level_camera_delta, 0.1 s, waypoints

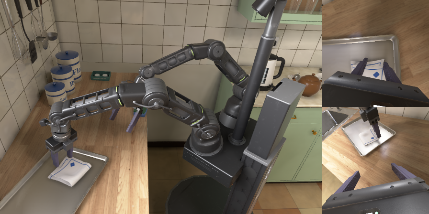R -145 724 876, -42 79 -45, -73 1 69, 110. L -366 795 715, -16 98 8, 57 2 82, 56. Camera 824, 3 58 82, 100 -5 0

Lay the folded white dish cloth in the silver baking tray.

R500500500 L506502518502529501485
